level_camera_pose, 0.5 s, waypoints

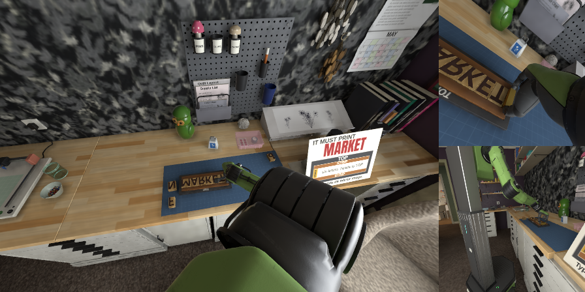R 38 791 445, 0 100 0, -15 0 99, 28, tips 15 17 124, 15 75 125, 6 45 63, -10 42 56. Base. Head -48 50. Camera 1578, 0 77 64, 100 0 0
R509698361500600500485500599028t500500500i500500500m500500500r500500500 B500500500 E500500

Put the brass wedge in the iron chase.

R509698361500600500485500599038t500493500i500508500m500499504r500499503
